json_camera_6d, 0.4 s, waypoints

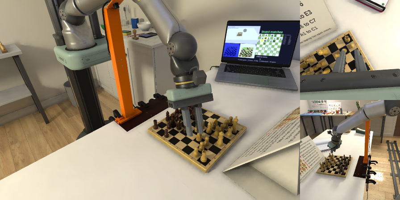R 122 82 503, 18 98 12, -96 20 -20, 20. Camera 1169, -7 -85 -53
{"arm": {"position": [0.122, 0.082, 0.503], "rotation": [0.216, 0.081, -0.973, -0.961, 0.197, -0.197], "gripper": 0.020}}

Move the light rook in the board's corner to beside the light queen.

{"arm": {"position": [0.141, 0.115, 0.475], "rotation": [0.304, 0.021, -0.952, -0.921, 0.262, -0.288], "gripper": 0.020}}
